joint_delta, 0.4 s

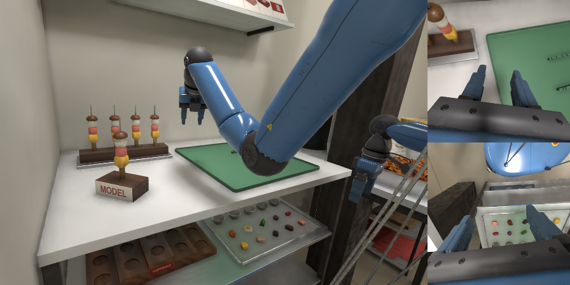R joints 5 -44 141 0 -94 -5, 192 -224 816, 7 0 -100, 0 100 0, 94. L joints -1 24 108 15 -99 161, 634 149 1005, 51 -26 -82, -45 -89 0, 46. Torso joints 657. Camera -2 560 1129, 75 -61 -26, -62 -78 6

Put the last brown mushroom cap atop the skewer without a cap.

L486493507498501503500
